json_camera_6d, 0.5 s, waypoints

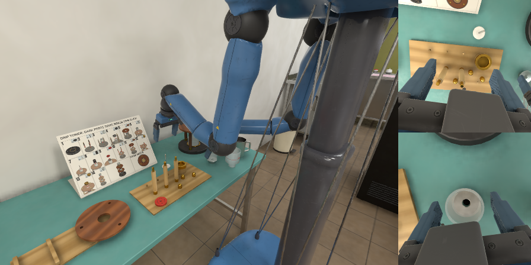R 79 124 1201, -29 70 65, 74 -27 62, 84. L -163 15 983, -18 80 57, 74 -27 61, 93. Base. Camera 662, 1 -91 -41
{"right": {"position": [0.079, 0.124, 1.201], "rotation": [-0.607, -0.663, 0.438, 0.738, -0.267, 0.620], "gripper": 0.084}, "left": {"position": [-0.163, 0.015, 0.983], "rotation": [-0.644, -0.534, 0.547, 0.742, -0.266, 0.615], "gripper": 0.093}, "base": [0.000, 0.000, 0.000]}

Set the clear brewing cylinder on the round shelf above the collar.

{"right": {"position": [0.077, 0.128, 1.204], "rotation": [-0.607, -0.664, 0.436, 0.738, -0.266, 0.621], "gripper": 0.044}, "left": {"position": [-0.163, 0.015, 0.983], "rotation": [-0.644, -0.535, 0.547, 0.743, -0.265, 0.615], "gripper": 0.093}, "base": [0.000, 0.000, 0.000]}
